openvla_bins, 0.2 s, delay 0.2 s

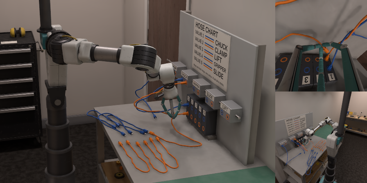R 192 133 2415, 16 79 58, 1 -59 80, 2, tips 0 -6 199, 10 4 197, -5 3 198. Base. Camera 1025, 1 -94 -34

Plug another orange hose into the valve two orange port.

135 130 130 128 166 140 0 128 128 128 128 128 128 128 128 128 128 128 128
